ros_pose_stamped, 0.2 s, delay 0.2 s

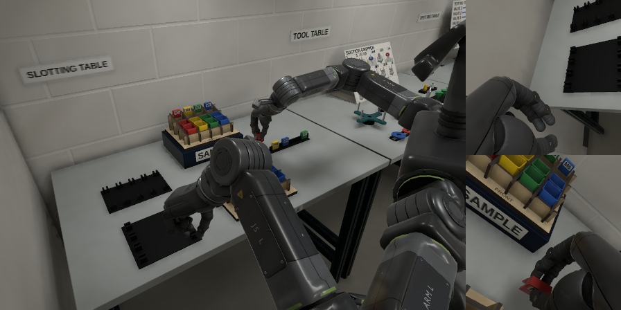R 558 -116 131, 1 -1 -100, 91 -41 1, 8, tips 15 35 124, 24 57 125, 7 58 125, -10 43 56, -22 42 51. L 411 427 202, 0 0 -100, -98 -21 0, 10, tips 15 -34 125, 24 -59 125, 6 -59 126, -10 -40 66, -21 -39 60. Base. Camera 115 728 634, 47 -71 -53, -84 -55 -1
right_pose: {position: {x: 0.5577, y: -0.1160, z: 0.1307}, orientation: {x: 0.838, y: 0.545, z: 0.002, w: 0.005}}
right_gripper: {position: 0.0077}
right_thumb: {thumb_x: 0.0150, thumb_y: 0.0347, thumb_z: 0.1240}
right_index: {index_x: 0.0244, index_y: 0.0572, index_z: 0.1254}
right_middle: {middle_x: 0.0068, middle_y: 0.0576, middle_z: 0.1250}
right_ring: {ring_x: -0.0101, ring_y: 0.0433, ring_z: 0.0557}
right_little: {little_x: -0.0219, little_y: 0.0417, little_z: 0.0506}
left_pose: {position: {x: 0.4113, y: 0.4272, z: 0.2016}, orientation: {x: 0.778, y: -0.628, z: 0.000, w: 0.001}}
left_gripper: {position: 0.0097}
left_thumb: {thumb_x: 0.0151, thumb_y: -0.0342, thumb_z: 0.1246}
left_index: {index_x: 0.0236, index_y: -0.0587, index_z: 0.1252}
left_middle: {middle_x: 0.0063, middle_y: -0.0590, middle_z: 0.1255}
left_ring: {ring_x: -0.0096, ring_y: -0.0403, ring_z: 0.0657}
left_little: {little_x: -0.0215, little_y: -0.0394, little_z: 0.0596}
base: {forward: 0.0000, left: 0.0000, turn_left: 0.000}

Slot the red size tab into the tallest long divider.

right_pose: {position: {x: 0.5803, y: -0.0104, z: 0.1443}, orientation: {x: 0.838, y: 0.545, z: 0.004, w: 0.006}}
right_gripper: {position: 0.0000}
right_thumb: {thumb_x: 0.0165, thumb_y: 0.0479, thumb_z: 0.1197}
right_index: {index_x: 0.0227, index_y: 0.0498, index_z: 0.1228}
right_middle: {middle_x: 0.0062, middle_y: 0.0509, middle_z: 0.1220}
right_ring: {ring_x: -0.0104, ring_y: 0.0427, ring_z: 0.0559}
right_little: {little_x: -0.0214, little_y: 0.0413, little_z: 0.0509}
left_pose: {position: {x: 0.4110, y: 0.4273, z: 0.2021}, orientation: {x: 0.778, y: -0.629, z: 0.001, w: 0.001}}
left_gripper: {position: 0.0093}
left_thumb: {thumb_x: 0.0151, thumb_y: -0.0346, thumb_z: 0.1244}
left_index: {index_x: 0.0236, index_y: -0.0588, index_z: 0.1251}
left_middle: {middle_x: 0.0063, middle_y: -0.0591, middle_z: 0.1255}
left_ring: {ring_x: -0.0097, ring_y: -0.0402, ring_z: 0.0655}
left_little: {little_x: -0.0215, little_y: -0.0394, little_z: 0.0594}
base: {forward: 0.0001, left: -0.0001, turn_left: 0.000}
